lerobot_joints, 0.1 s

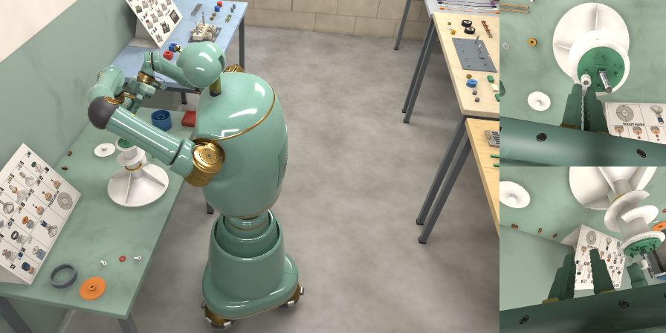R joints 59 39 -26 125 110 -114 42, 496 -144 1009, 37 53 -76, -82 57 0, 20. L joints 133 4 -112 86 150 -90 91, 480 -24 1016, 0 0 -100, 13 99 0, 5. Torso joints 249. Base. Camera -220 1118 1992, 13 -72 -69, -98 -19 0
{"right_j1.pos": 58.6, "right_j2.pos": 39.4, "right_j3.pos": -26.1, "right_j4.pos": 125.0, "right_j5.pos": 110.5, "right_j6.pos": -114.0, "right_j7.pos": 42.3, "right_grip.pos": 19, "left_j1.pos": 132.9, "left_j2.pos": 4.0, "left_j3.pos": -112.1, "left_j4.pos": 86.0, "left_j5.pos": 150.2, "left_j6.pos": -90.0, "left_j7.pos": 90.7, "left_grip.pos": 5, "t1.pos": 249.5, "forward.pos": 0.0, "left.pos": 0.0, "turn_left.pos": 0.0}

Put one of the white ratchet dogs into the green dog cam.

{"right_j1.pos": 58.6, "right_j2.pos": 39.4, "right_j3.pos": -26.0, "right_j4.pos": 125.0, "right_j5.pos": 110.5, "right_j6.pos": -114.0, "right_j7.pos": 42.3, "right_grip.pos": 19, "left_j1.pos": 132.2, "left_j2.pos": 4.1, "left_j3.pos": -112.4, "left_j4.pos": 86.8, "left_j5.pos": 148.8, "left_j6.pos": -88.8, "left_j7.pos": 90.8, "left_grip.pos": 4, "t1.pos": 249.5, "forward.pos": 0.1, "left.pos": 0.0, "turn_left.pos": 0.0}
